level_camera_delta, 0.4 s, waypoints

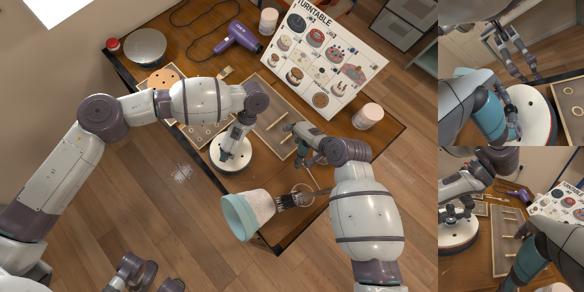R 251 828 298, -17 99 -4, -21 0 98, 85, tips 21 -14 152, 21 130 153, 9 54 93. L 34 880 300, 1 100 -2, 43 1 90, 12, tips 28 -34 133, 26 -78 136, 9 -56 78. Base. Camera 1695, -1 94 34, 100 1 0

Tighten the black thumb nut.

R500500500t500500501i500500500m500500500 L501502500502514502501t500501500i500499500m500501500 B500500500
